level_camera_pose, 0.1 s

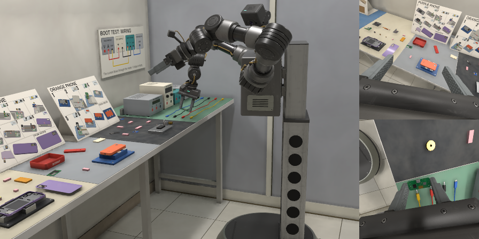R 18 515 2300, -25 96 11, -90 -27 33, 48. L -102 212 1614, -85 53 6, 13 10 99, 110. Base. Camera 1396, -1 24 97, 100 3 0
R504629825475596511410473533048 L475553653415553506513510599110 B500500500

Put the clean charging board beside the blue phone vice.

R504629825475596512410473533038 B500500512
